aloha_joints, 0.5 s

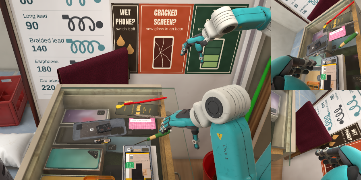R joints 112 14 -90 85 -107 84 -108, 410 15 1122, 0 0 -100, 100 0 0, 63, tips 10 -8 81, 14 69 82, 3 70 83, -8 70 80, -19 69 68. L joints -5 62 62 130 83 -112 15, 222 321 1111, 0 0 -100, -100 0 0, 63, tips 10 8 81, 14 -69 82, 3 -70 83, -8 -70 80, -19 -69 68. Torso joints 412. Camera 14 676 1519, 58 -58 -58, -71 -71 0
[-0.085, 1.077, 1.085, 2.268, 1.442, -1.958, 0.266, 1.00, 0.010, 0.008, 0.081, 0.014, -0.069, 0.082, 0.003, -0.070, 0.083, -0.008, -0.070, 0.080, -0.019, -0.069, 0.068, 1.957, 0.243, -1.576, 1.475, -1.874, 1.461, -1.894, 1.00, 0.010, -0.008, 0.081, 0.014, 0.069, 0.082, 0.003, 0.070, 0.083, -0.008, 0.070, 0.080, -0.019, 0.069, 0.068, 0.412]

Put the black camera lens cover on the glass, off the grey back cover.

[0.020, 1.087, 1.058, 2.256, 1.456, -2.025, 0.277, 1.00, 0.010, 0.008, 0.081, 0.014, -0.069, 0.082, 0.003, -0.070, 0.083, -0.008, -0.070, 0.080, -0.019, -0.069, 0.068, 1.989, 0.245, -1.559, 1.478, -1.856, 1.483, -1.898, 1.00, 0.010, -0.008, 0.081, 0.014, 0.069, 0.082, 0.003, 0.070, 0.083, -0.008, 0.070, 0.080, -0.019, 0.069, 0.068, 0.385]
